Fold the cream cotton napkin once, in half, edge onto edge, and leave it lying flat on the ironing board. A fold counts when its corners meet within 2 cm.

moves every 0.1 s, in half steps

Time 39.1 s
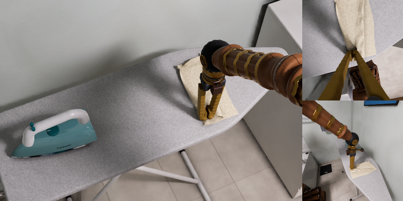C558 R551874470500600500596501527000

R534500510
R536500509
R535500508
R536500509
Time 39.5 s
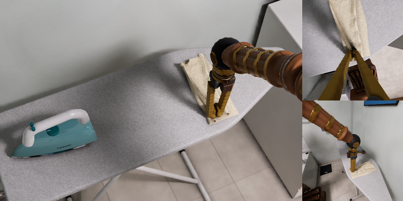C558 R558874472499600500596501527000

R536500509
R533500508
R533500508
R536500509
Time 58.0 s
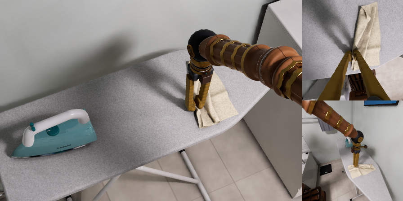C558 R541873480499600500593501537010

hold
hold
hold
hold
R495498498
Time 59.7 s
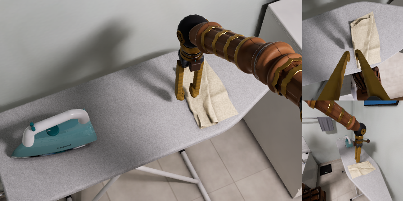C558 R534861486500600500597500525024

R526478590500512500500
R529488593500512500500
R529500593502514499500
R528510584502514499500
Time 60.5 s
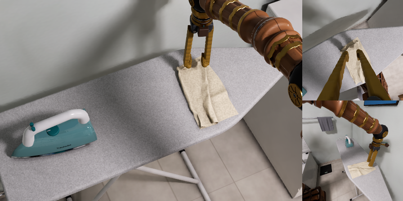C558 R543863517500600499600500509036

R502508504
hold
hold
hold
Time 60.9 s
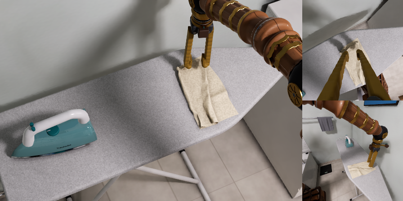C558 R543864518500600499600500509036

R505496478502494499506
R512494452502488499500
R519490429501484502500
R523494414500484500500
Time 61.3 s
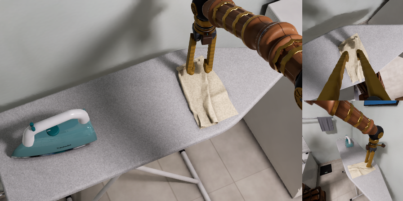C558 R545863509500600501599500516036

R524492402500484500500
R525496395497484499500
R526500394497484499500
R526506397497484499500
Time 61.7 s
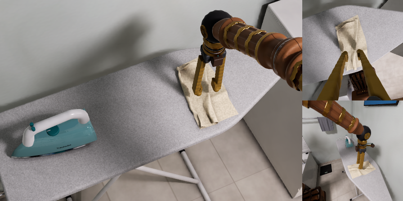C558 R551863487500600501596500528042

R523510409498486501500
R517514430497486499500
R511516455497490499500
R507514472
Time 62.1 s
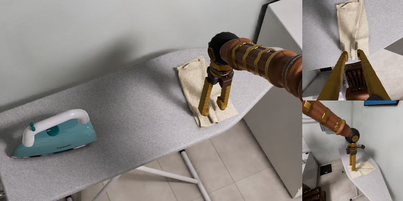C558 R555866471500600501593500537042

R503510488
hold
hold
hold
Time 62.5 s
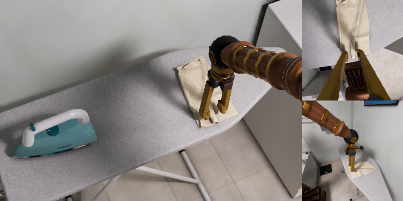C558 R555867470500600501593500537042

R506508495500502500500
R512516488500506500500
R511524486499506498500
R510528489499504498500
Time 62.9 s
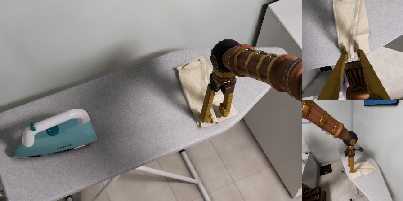C558 R557870468500600500594500535042

R505524493
R504512498500502500500
R508504503
R513500505
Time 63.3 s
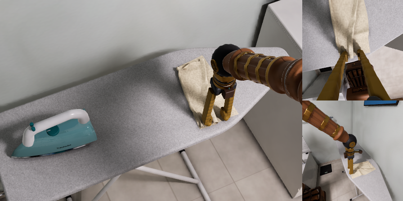C558 R558874467501600500594499533042

R516500506
R516498506
R511498504
hold
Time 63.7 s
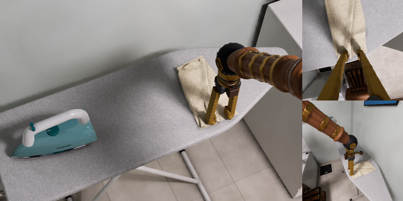C558 R561873468500600500594500533042

hold
R500500500500500500486
hold
hold
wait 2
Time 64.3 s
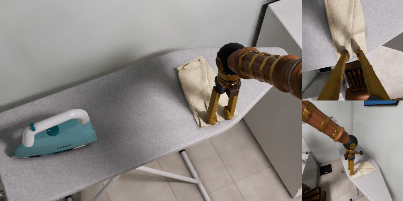C558 R561874468500600500594500533033

hold
hold
hold
R500500500500500500472
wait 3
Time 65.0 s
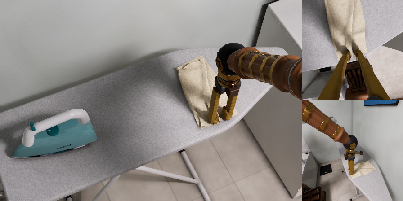C558 R561874468500600500594500533021

hold
hold
hold
hold
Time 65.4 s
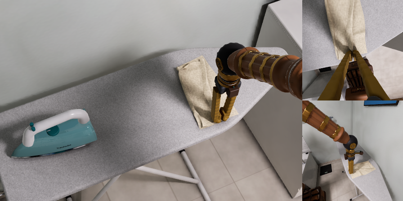C558 R561874468500600500594500533002

hold
hold
hold
hold
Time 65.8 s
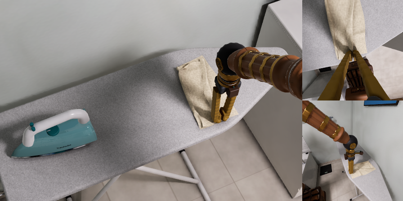C558 R561874468500600500594500533001

hold
hold
hold
hold
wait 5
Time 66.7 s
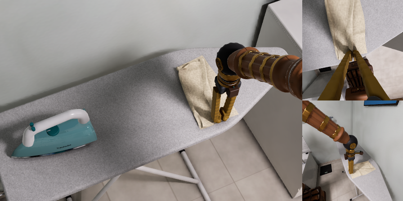C558 R561874468500600500594500533001

hold
hold
hold
hold
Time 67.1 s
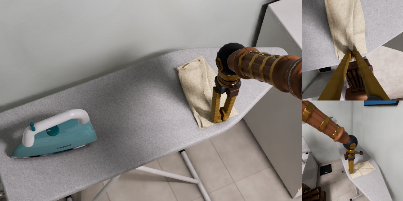C558 R561874468500600500594500533001

hold
hold
hold
hold
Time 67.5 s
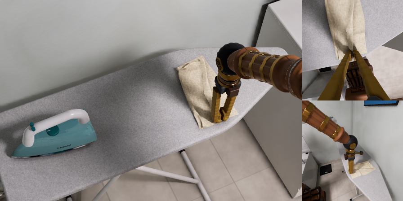C558 R561874468500600500594500533001

hold
hold
hold
hold
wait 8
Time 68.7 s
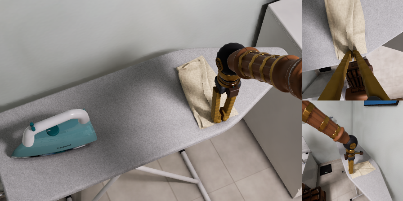C558 R561874468500600500594500533001

hold
hold
hold
hold
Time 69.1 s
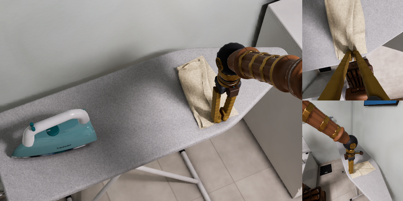C558 R561874468500600500594500533001

hold
hold
R504490503500498500500
R509480505500496500500
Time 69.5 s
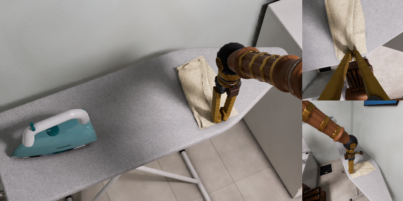C558 R562873468500600500594500534001

R521478512500496500500
R533486517500496500500
R536502518500496500500
R530516517
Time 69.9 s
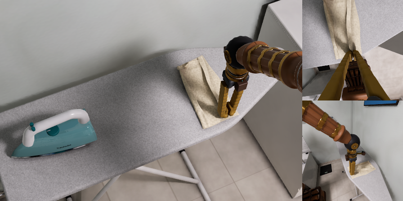C558 R568870471499600500593501537001

R520520510499498498500
R512514506
R505506502
hold
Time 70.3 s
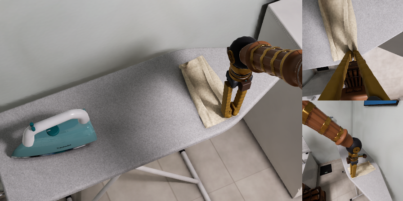C558 R571874473500600499593500537001

hold
hold
hold
R500500500
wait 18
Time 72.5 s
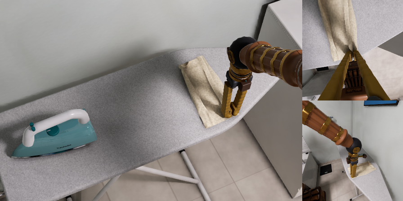C558 R571874473500600500593500537001

R489500496
R481500493501500502540
R487498495500500500540
R496498497500500500540
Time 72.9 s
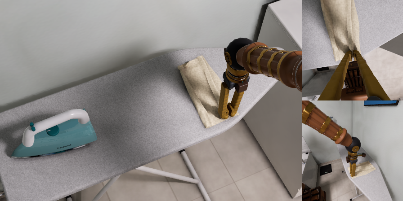C558 R568873472500600500593500537006

R500500500500500500540
R500500500500500500538
hold
hold
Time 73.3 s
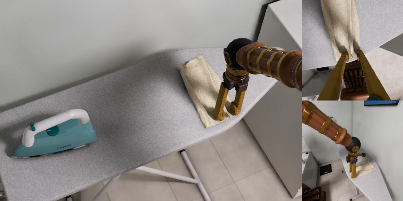C558 R568874472500600500593500537040

hold
hold
hold
R503500501
R512500506
